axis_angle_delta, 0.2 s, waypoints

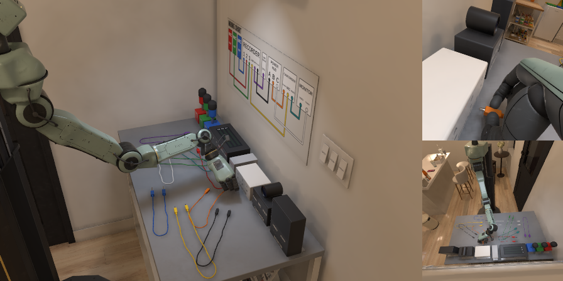R 759 199 828, 38 5 -92, 25 -97 5, 0, tips 22 40 128, 25 67 131, 8 53 77, -13 51 68. Base. Camera 612 -1149 1894, 3 85 -52, 100 -4 -1

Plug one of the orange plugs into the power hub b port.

position: 0.3 0.2 0.0; rotation: -0.01 0.01 -1.00 0.5; gripper: 0.0; thumb: 0.1 0.6 -0.2; index: 0.1 -0.5 -0.3; middle: 0.0 0.0 0.0; ring: 0.0 0.0 0.0
base: 0.0 0.0 0.0
